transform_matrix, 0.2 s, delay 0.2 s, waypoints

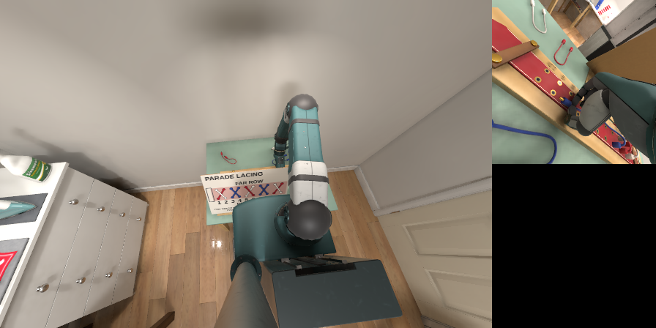R 409 -71 19, 0 10 -99, -100 4 0, 0, tips 18 36 107, 19 54 108, 6 43 74. Base. Head -6 63. Camera 2 167 965, 45 -4 -89, -10 -100 0
matrix: -0.037 -0.999 0.003 0.409 -0.994 0.037 0.104 -0.071 -0.104 0.001 -0.995 0.019; gripper: 0.000; thumb: 0.018 0.036 0.107; index: 0.019 0.054 0.108; middle: 0.006 0.043 0.074
base: 0.000 0.000 0.000
head: -0.098 1.101

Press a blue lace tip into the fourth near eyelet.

matrix: -0.035 -0.999 0.006 0.411 -0.994 0.036 0.103 -0.070 -0.103 -0.002 -0.995 0.019; gripper: 0.001; thumb: 0.018 0.032 0.107; index: 0.020 0.047 0.107
base: 0.000 0.000 0.001
